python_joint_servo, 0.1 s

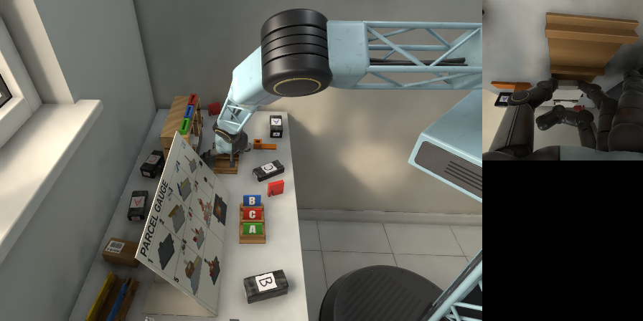R joints -57 82 -40 90 32 13 -29, 769 212 31, 41 -36 -83, 67 74 1, 36, tips 0 -20 179, 30 113 166, 0 40 181, -30 -25 119. Torso joints 731. Base. Camera 18 814 840, 57 -48 -67, -65 -76 0
arm.servo_j([-0.992, 1.437, -0.707, 1.574, 0.556, 0.222, -0.504])
arm.gripper.move(0.036)
arm.move_thumb(0.000, -0.020, 0.179)
arm.move_index(0.030, 0.113, 0.166)
arm.move_middle(0.000, 0.040, 0.181)
arm.move_ring(-0.030, -0.025, 0.119)
torso.move(0.731)
base.move(0.000, 0.000, 0.000)

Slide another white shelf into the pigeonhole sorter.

arm.servo_j([-0.990, 1.436, -0.701, 1.586, 0.553, 0.218, -0.509])
arm.gripper.move(0.021)
arm.move_thumb(0.000, -0.014, 0.177)
arm.move_middle(0.001, 0.033, 0.181)
